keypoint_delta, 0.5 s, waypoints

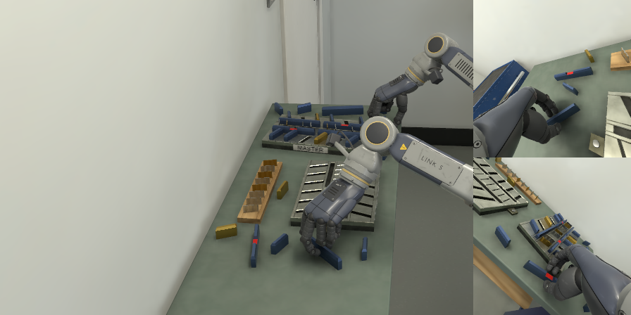R 337 736 1579, -9 100 1, -99 -9 7, 18, tips 15 31 124, 23 64 125, 6 64 125, -10 40 66, -21 39 60. L 106 735 1055, -7 100 -3, 85 8 52, 18, tips 15 -30 124, 24 -63 126, 7 -64 125, -10 -40 66, -21 -39 60. Base. Camera 759, -4 45 89, 100 8 0

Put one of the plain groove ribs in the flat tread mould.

R499501500489499501515502499t500503500i500489500m500491500r500500500l501500499 L500500500484498490515501509t500491500i500508500m500509500r500500500l500500500 B500500500
